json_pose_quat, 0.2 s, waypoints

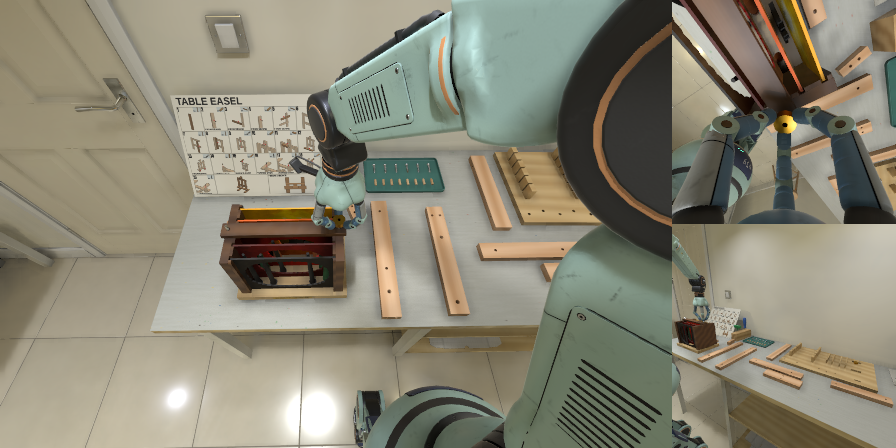R 375 222 244, 0 0 -100, 57 -82 -1, 22, tips 0 -19 147, 17 9 146, -16 9 147. Base. Camera 40 213 742, 54 3 -84, 5 -100 0
{"arm": {"position": [0.375, 0.222, 0.244], "rotation": [0.003, -0.955, -0.297, 0.002], "gripper": 0.022, "thumb": [0.000, -0.019, 0.147], "index": [0.017, 0.009, 0.146], "middle": [-0.016, 0.009, 0.147]}, "base": [0.000, 0.000, 0.000]}

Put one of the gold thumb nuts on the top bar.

{"arm": {"position": [0.375, 0.222, 0.243], "gripper": 0.006, "thumb": [0.000, -0.014, 0.144], "index": [0.011, 0.006, 0.143], "middle": [-0.010, 0.006, 0.145]}}
